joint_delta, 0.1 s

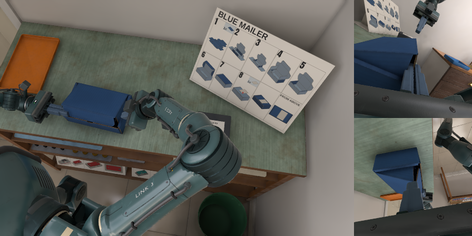R joints 120 31 -146 108 -15 29 86, 411 -72 150, -9 61 -79, -97 -24 -7, 0. L joints 38 66 -89 101 14 47 -137, 350 149 80, 24 -97 0, -95 -23 22, 2. Torso joints 417. Base. Camera 146 -380 984, 36 17 -92, 44 -90 1

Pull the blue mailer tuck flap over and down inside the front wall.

R485485531494468494550500 L500502501502501503500498 T496 B500500500
